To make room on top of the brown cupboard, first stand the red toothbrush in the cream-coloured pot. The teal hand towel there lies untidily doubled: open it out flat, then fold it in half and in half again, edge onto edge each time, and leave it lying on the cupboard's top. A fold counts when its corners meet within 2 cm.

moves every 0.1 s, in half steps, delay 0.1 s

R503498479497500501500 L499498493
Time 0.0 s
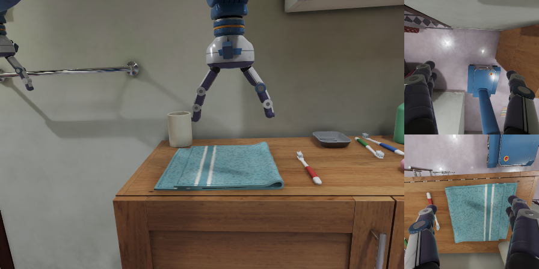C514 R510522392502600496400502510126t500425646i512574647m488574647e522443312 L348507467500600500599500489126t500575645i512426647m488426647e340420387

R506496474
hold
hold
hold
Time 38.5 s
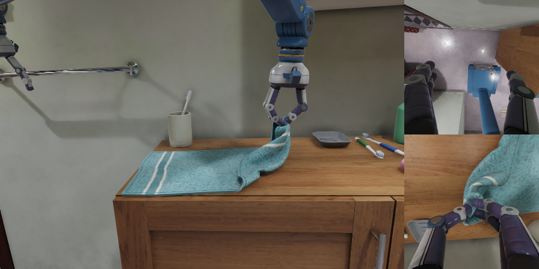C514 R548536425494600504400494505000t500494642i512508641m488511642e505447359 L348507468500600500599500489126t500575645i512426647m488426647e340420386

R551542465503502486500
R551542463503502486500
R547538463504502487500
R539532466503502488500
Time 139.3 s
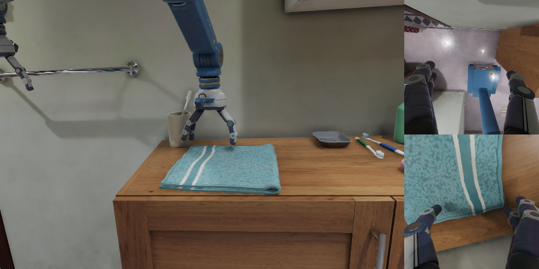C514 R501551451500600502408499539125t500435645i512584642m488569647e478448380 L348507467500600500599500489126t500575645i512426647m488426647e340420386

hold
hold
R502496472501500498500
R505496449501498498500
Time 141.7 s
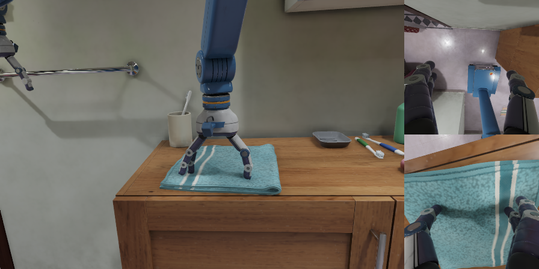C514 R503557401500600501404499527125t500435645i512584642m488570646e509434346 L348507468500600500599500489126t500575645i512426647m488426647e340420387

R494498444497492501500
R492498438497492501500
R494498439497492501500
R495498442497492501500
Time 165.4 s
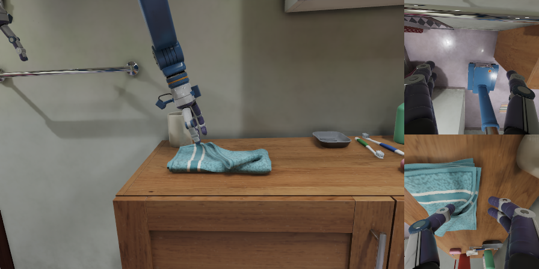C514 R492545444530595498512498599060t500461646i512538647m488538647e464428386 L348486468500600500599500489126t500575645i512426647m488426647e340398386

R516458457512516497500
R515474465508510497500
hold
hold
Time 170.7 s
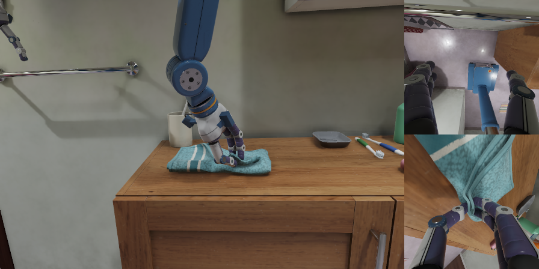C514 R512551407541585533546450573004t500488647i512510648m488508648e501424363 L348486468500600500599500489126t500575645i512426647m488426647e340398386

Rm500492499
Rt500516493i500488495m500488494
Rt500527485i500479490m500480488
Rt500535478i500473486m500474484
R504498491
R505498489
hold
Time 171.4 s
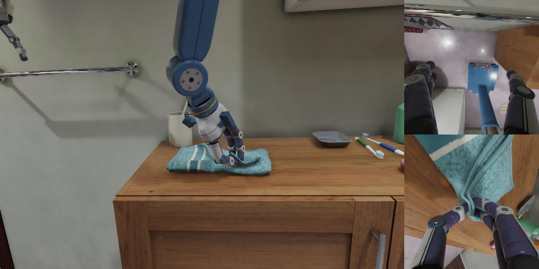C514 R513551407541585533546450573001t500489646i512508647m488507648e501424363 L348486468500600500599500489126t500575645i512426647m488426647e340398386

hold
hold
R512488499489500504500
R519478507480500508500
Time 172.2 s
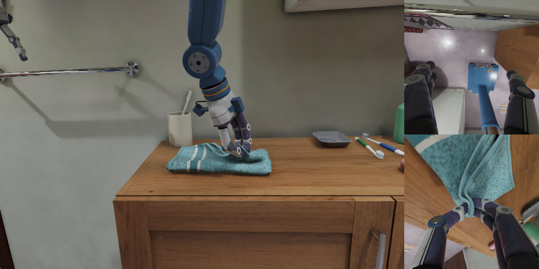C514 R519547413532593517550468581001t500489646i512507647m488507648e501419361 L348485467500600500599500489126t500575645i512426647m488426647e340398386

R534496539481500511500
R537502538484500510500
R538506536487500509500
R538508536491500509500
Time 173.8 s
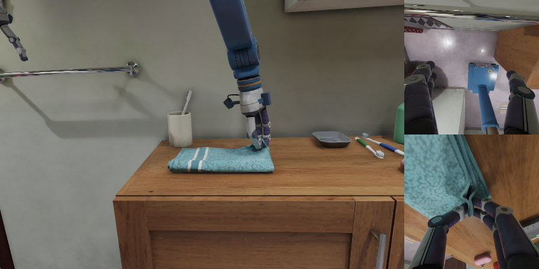C514 R533550432518598502553488584001t500489646i512507647m488506647e493437374 L348486468500600500599500489126t500575645i512426647m488426647e340398386

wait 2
R502496496
R499498502
R498500504500500500500
R498502504500498500500
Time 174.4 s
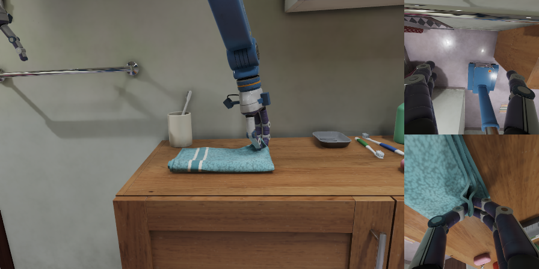C514 R533551433518598502553488584001t500489646i512507647m488506647e492438375 L348486468500600500599500489126t500575645i512426647m488426647e340398386

R498502504502496501500
R499502502503494499500
R500500496503496499500
hold
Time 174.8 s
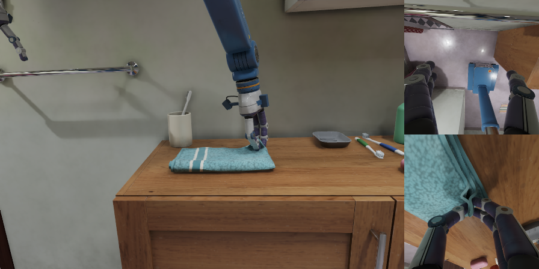C514 R532552436517598504550488586001t500489646i512507647m488506647e491441376 L348486468500600500599500489126t500575645i512426647m488426647e340398386

hold
hold
R503496490t500529482i500479489m500479488
R503498493t500510493i500497496m500497495
R503498493498502499500t500487498i500517499m500518499
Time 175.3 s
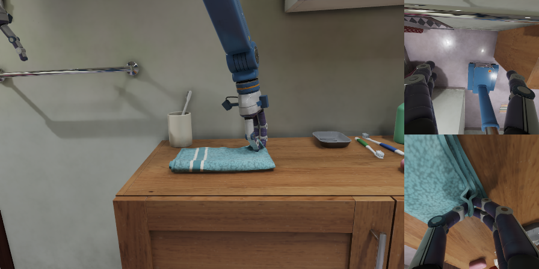C514 R532553437517598505549488586001t500489646i512507647m488506647e491442376 L348486468500600500599500489126t500575645i512426647m488426647e340398386

Rt500478500i500524500m500523500
R501496489t500475500i500525500m500527500
Rt500485500i500515500m500515500
R500494487497500501500t500494500i500505500m500506500
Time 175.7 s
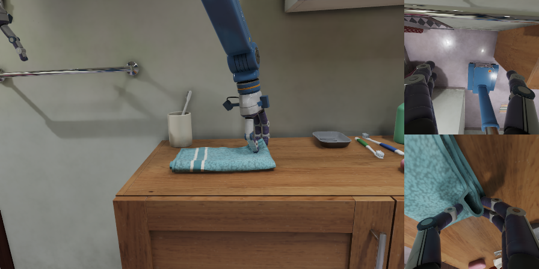C514 R533553438517599504550488586044t500469645i512530646m488530646e490444376 L348486468500600500599500489126t500575645i512426647m488426647e340398386

R500494487
R498492486t500500501
R497490483t500501500
R497480483
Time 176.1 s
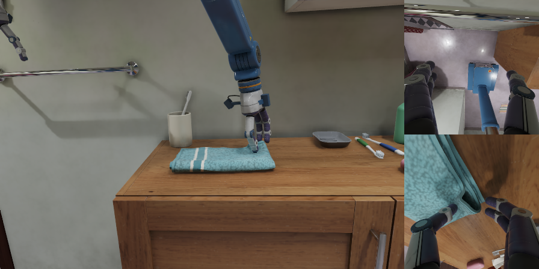C514 R534551439516599504549488586050t500466646i512533646m488532647e490444376 L348486468500600500599500489126t500575645i512426647m488426647e340398386

R498472481499500497500
R497456479502496496500
R492450470504492497500
R489440463504484497500
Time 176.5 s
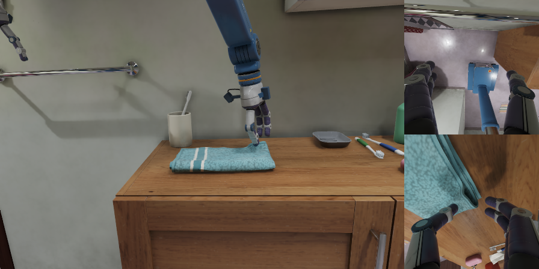C514 R534546439517598505548487587049t500467645i512532646m488532647e491439375 L348486468500600500599500489126t500575645i512426647m488426647e340398386

R491438464502482496500
R495456473501486498500
R500480482
hold
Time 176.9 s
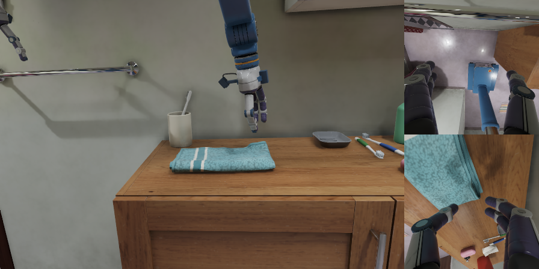C514 R531536435517598510537484591049t500467645i512532646m488532647e495424368 L348485467500600500599500489126t500575645i512426647m488426647e340398386

hold
hold
hold
R500494487
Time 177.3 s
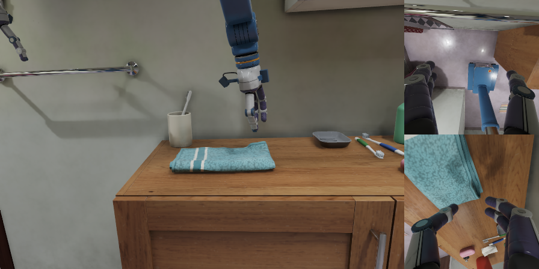C514 R531536435517598510537484592049t500467645i512532646m488532647e495424368 L348486468500600500599500489126t500575645i512426647m488426647e340398386

hold
hold
R501496489
hold
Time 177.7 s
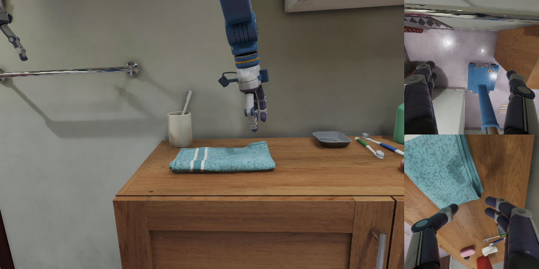C514 R531536435517598510537484591049t500467645i512532646m488532647e495424368 L348485467500600500599500489126t500575645i512426647m488426647e340398386

hold
R499494493501516503500t500488500i500512500m500512500
R495494497502530505500t500476500i500524500m500524500
R492496498503536508500t500470500i500529500m500530500
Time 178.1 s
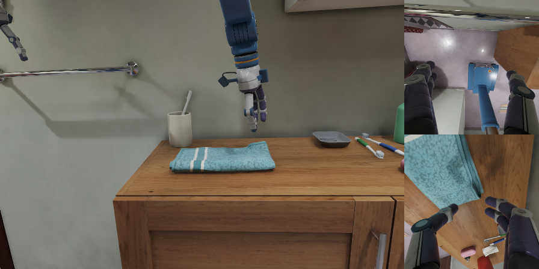C514 R531536435516598510541484590052t500465645i512534647m488534647e495424369 L348486467500600500599500489126t500575645i512426647m488426647e340398386

R491496500503536508500i500523500
R492496498503536508500t500487499m500512499
R492496498504536506500t500495500
R492498498504536506500
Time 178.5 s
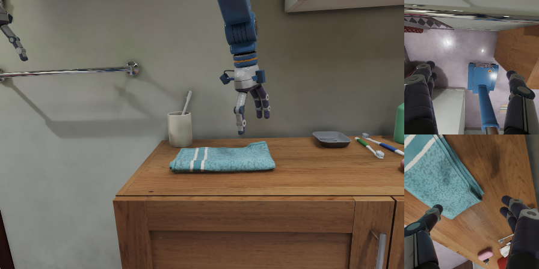C514 R529536437512599508563486577110t500436646i512563647m488563647e494426370 L348486468500600500599500489126t500575645i512426647m488426647e340398386

R492498498503536508500
R491498500503536508500t500501500
R489498499503536508500
R489498499504536506500
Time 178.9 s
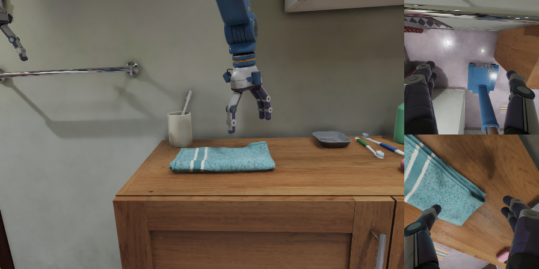C514 R527536439508599508581489558113t500434646i512565647m488564647e493427372 L348486468500600500599500489126t500575645i512426647m488426647e340398386

R489500499505536507500
R488504501505536509500
R488508503503536508500
R487512505503536508500
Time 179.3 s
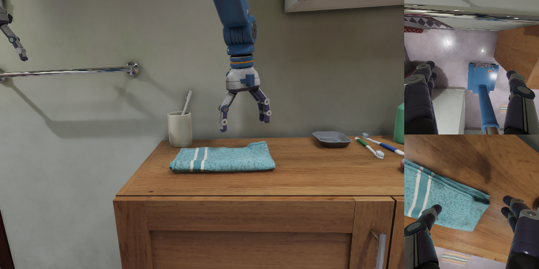C514 R524537441504600509593493536112t500435646i512565647m488564646e492429373 L348485468500600500599500489126t500575645i512426647m488426647e340398386

R487518505503536508500
R488520501505536509500
R491524496505536507500
R496528489504536506500
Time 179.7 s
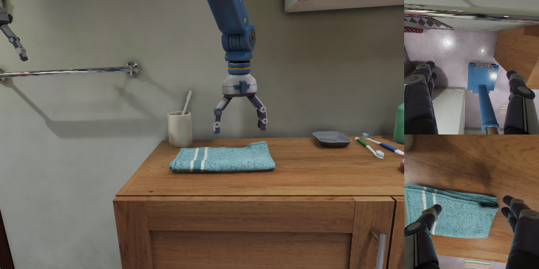C514 R521542444500599510599499511112t500435646i512565647m488564646e490434375 L348486468500600500599500489126t500575645i512426647m488426647e340398386

R499530488503532508500
R499522488502522505500
hold
R501496489
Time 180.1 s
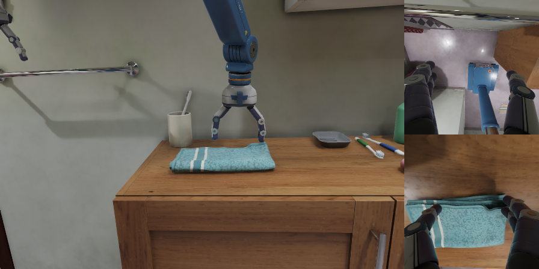C514 R520548444497599513599504490112t500435646i512565647m488564646e490439376 L348485468500600500599500489126t500575645i512426647m488426647e340398386

hold
hold
hold
hold
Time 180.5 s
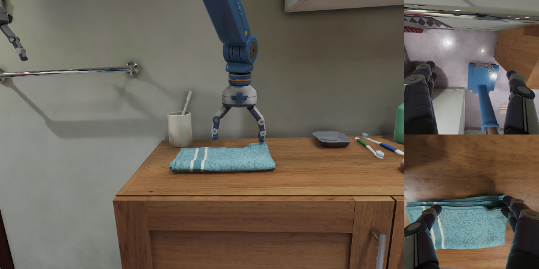C514 R520548444497599513599504489112t500435646i512565647m488564646e490438376 L348485467500600500599500489126t500575645i512426647m488426647e340398386

R500498487
R500498487
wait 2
Rt500498500i500501500m500506500
Rm500514496
Rm500522491
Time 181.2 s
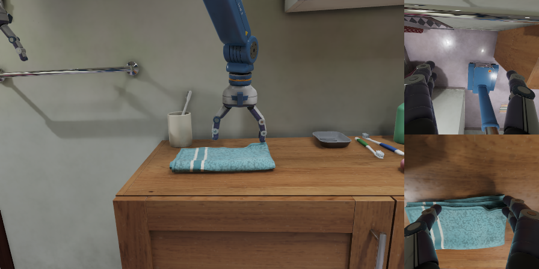C514 R520548444497599513599504489115t500434646i512565647m488567646e490439376 L348486468500600500599500489126t500575645i512426647m488426647e340398386

Rm500521490
Rm500516492
Rm500511495
Rm500508496
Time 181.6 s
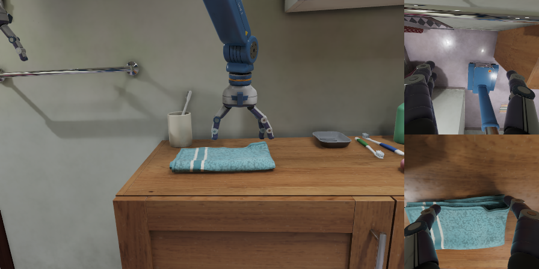C514 R520548444497599513599504489126t500433646i512566647m488590637e490439376 L348486468500600500599500489126t500575645i512426647m488426647e340398386

Rm500507496
Rm500508495
Rm500507495
Rm500505496
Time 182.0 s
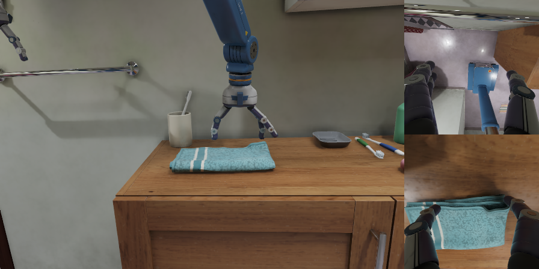C514 R520548444497599513599504489126t500433646i512566647m488601631e490439376 L348486468500600500599500489126t500575645i512426647m488426647e340398386

hold
R498500486
R495514482
R494528481497500501500
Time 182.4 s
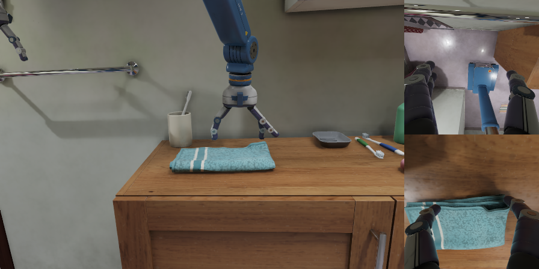C514 R520548444497599513599504489126t500433646i512566647m488602630e490439376 L348486468500600500599500489126t500575645i512426647m488426647e340398386

R494532481t500501500
R494528484
R495522482
R495514482
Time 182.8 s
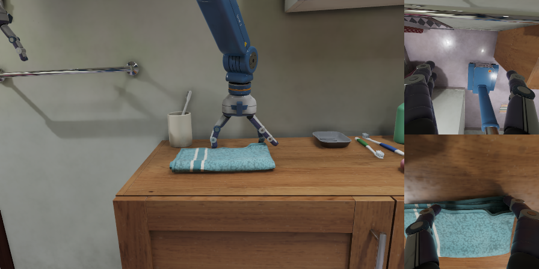C514 R520555444497599513599504490126t500434646i512566647m488602630e489444377 L348486468500600500599500489126t500575645i512426647m488426647e340398386

R495508482
R495506482
hold
hold
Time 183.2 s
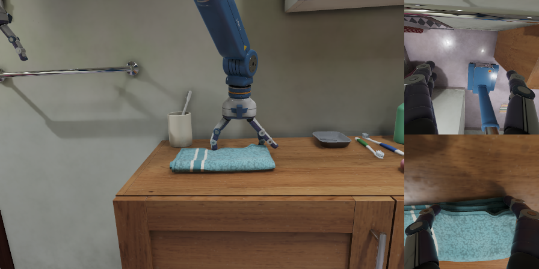C514 R520556444497599513599504490126t500433645i512566647m488602630e489446377 L348485467500600500599500489126t500575645i512426647m488426647e340398386

R494506479
R494508479
hold
hold
hold
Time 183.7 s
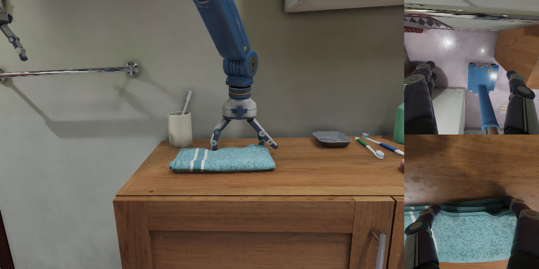C514 R520556444497599514599504490126t500433645i512566647m488602630e489446377 L348485467500600500599500489126t500575645i512426647m488426647e340398386

Rt500490499
hold
hold
hold
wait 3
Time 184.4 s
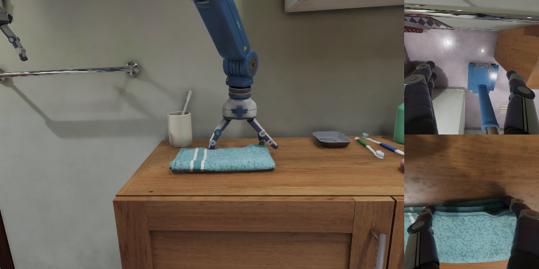C514 R520556444498599514599504490126t500424645i512565647m488602630e489447377 L348486467500600500599500489126t500575645i512426647m488426647e340398386

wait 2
R493496479
R493488479
R494486479
R496488480497502501500
hold
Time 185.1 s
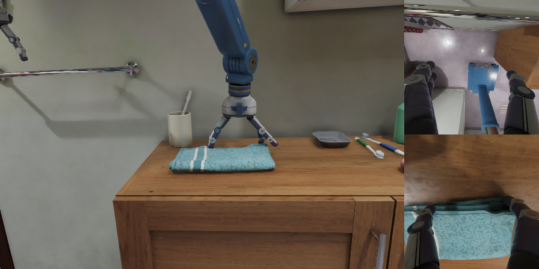C514 R520554444497599514599504490126t500423644i512565647m488602630e489444377 L348486468500600500599500489126t500575645i512426647m488426647e340398386

hold
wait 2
R495500482
hold
hold
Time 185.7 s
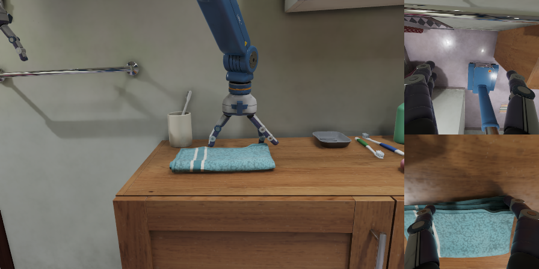C514 R520553444497599513599504489126t500423644i512565647m488602630e489444377 L348486468500600500599500489126t500575645i512426647m488426647e340398386

R495498482
R494498484498502499500
hold
hold
R496500480498500499500
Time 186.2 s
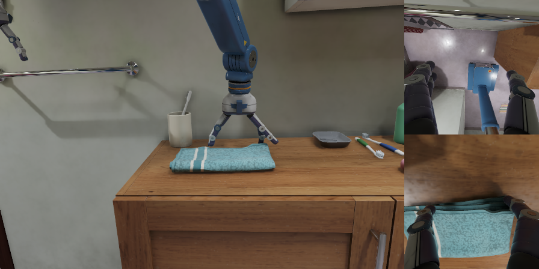C514 R520553445498599513599504488126t500423644i512565647m488602630e489444377 L348486468500600500599500489126t500575645i512426647m488426647e340398386

hold
hold
Rt500504501i500493500
Rt500503500i500488501
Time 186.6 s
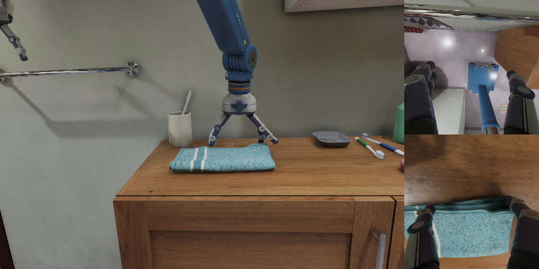C514 R520553445498599514599503489126t500424645i512564647m488602630e489443377 L348486468500600500599500489126t500575645i512426647m488426647e340398386

Ri500488501
Rt500499499i500489500
Rt500500499i500491499
Rt500501500i500493499
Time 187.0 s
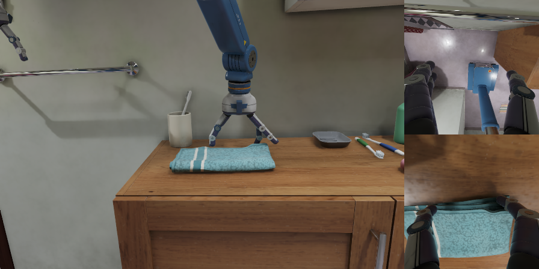C514 R520553445498599514599503489126t500426644i512551648m488602630e489443377 L348486468500600500599500489126t500575645i512426647m488426647e340398386

Rt500502500
Rt500504501
Rt500505501
Rt500506501
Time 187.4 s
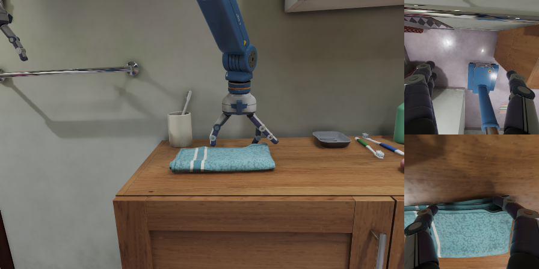C514 R520553445498599514599503489126t500429645i512546647m488602630e489443377 L348486468500600500599500489126t500575645i512426647m488426647e340398386

Rt500505501
hold
R495502482
R494512481497498501500
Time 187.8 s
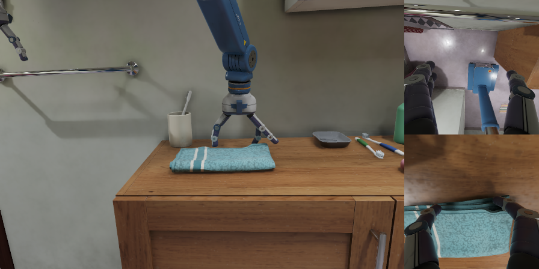C514 R520553445498599514599503489123t500434646i512546647m488602630e489443377 L348486468500600500599500489126t500575645i512426647m488426647e340398386

R493522479
R493522479496498503500
R494516479
hold
